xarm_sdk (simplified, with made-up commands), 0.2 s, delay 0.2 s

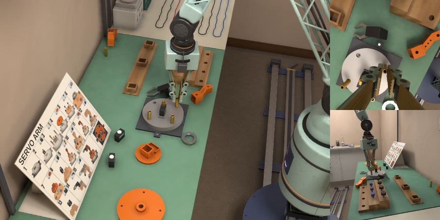R 604 -75 88, 2 0 -100, -97 -26 -2, 13. Base. Camera 419 1253 1339, 12 -70 -71, -98 -21 4
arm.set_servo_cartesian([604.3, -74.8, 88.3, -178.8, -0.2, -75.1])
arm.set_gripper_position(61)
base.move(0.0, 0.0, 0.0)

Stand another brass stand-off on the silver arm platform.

arm.set_servo_cartesian([604.9, -76.1, 83.8, -178.5, -0.5, -75.1])
arm.set_gripper_position(1)
